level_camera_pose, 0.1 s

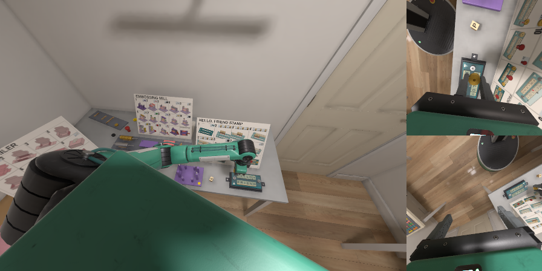R 528 333 36, 0 100 0, -88 0 48, 110. L 176 692 304, -1 100 0, 14 0 99, 26. Base. Head 29 52. Camera 826, 0 78 62, 100 0 0
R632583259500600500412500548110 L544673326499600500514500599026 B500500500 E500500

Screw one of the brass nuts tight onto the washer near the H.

L546677325500600500514500599000
